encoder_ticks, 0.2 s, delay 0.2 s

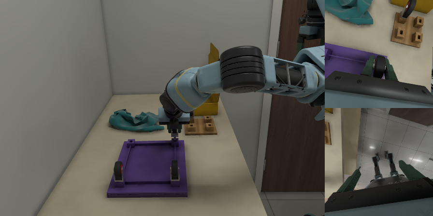R joints 132 3 -58 110 -65 115 -64, 299 12 319, 0 0 -100, 0 -100 0, 110. L joints 58 114 -57 105 -47 36 -50, 400 574 85, 48 -23 -85, -43 -90 0, 28. Torso joints 370. Base. Camera -468 979 581, 85 -35 -39, -40 -92 -5
3546,2085,1388,3303,1304,3357,1320,110,2712,3340,1401,3245,1513,2454,1477,28,370,0,0,2048

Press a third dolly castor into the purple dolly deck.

3546,2085,1388,3303,1304,3357,1320,110,2702,3317,1384,3239,1504,2427,1469,0,370,0,0,2048
